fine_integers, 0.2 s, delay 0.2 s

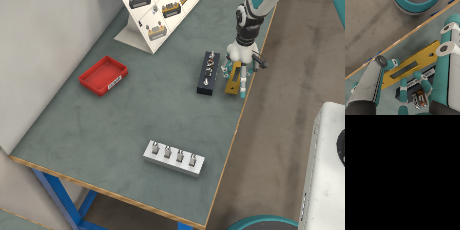R 389 -448 897, 0 0 -100, 100 4 0, 48, tips 0 -23 146, 112 -37 130, 19 32 151, -19 32 151, -110 -36 132. Base. Camera 305 443 1783, 21 -57 -80, -94 -35 0
38893,-44795,89663,-21815,-22597,-32,4844,0,-2254,14618,11229,-3674,12965,1933,3195,15087,-1871,3167,15106,-11025,-3572,13167,0,0,0

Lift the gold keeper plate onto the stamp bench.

38793,-44750,89201,-21824,-22606,-26,3340,0,-538,13716,11279,-3700,12914,1667,2016,14787,-1543,1872,14758,-11260,-3662,12921,-3,-2,-2
